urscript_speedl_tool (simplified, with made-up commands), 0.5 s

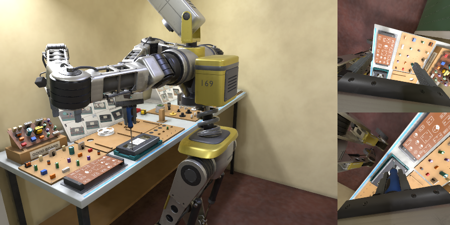R -164 337 974, 1 100 0, -93 1 -36, 25. L -356 262 827, 0 100 0, -84 0 54, 110. Base. Camera 1304, -1 30 95, 100 2 0

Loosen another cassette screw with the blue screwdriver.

right: speedl(in_tool([0.001, 0.000, -0.002, 0.00, -0.01, -2.24]), a=5)
right: rq_move(254)
left: speedl(in_tool([0.000, 0.000, 0.000, 0.00, 0.00, 0.00]), a=5)
left: rq_move(0)
set_base([0.000, 0.000, 0.000])
